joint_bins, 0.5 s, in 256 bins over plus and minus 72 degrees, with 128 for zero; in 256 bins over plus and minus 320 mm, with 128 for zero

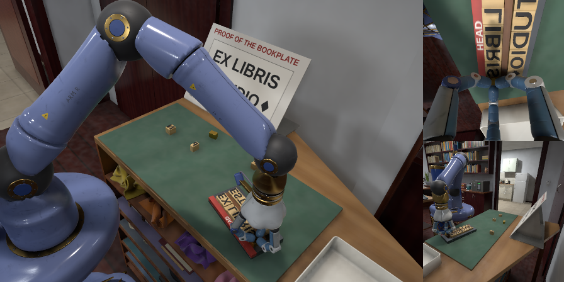R joints 11 39 -42 100 32 53 -27, 411 -318 39, 0 0 -100, 78 -63 0, 7, tips 0 -13 133, 10 6 133, -9 5 133. Torso joints 452. Base. Camera 55 -555 642, 51 59 -62, 77 -64 4

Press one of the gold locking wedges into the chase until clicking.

129 130 129 128 129 126 127 0 128 131 126 124 125 125 133 125 125 128 128 128 128
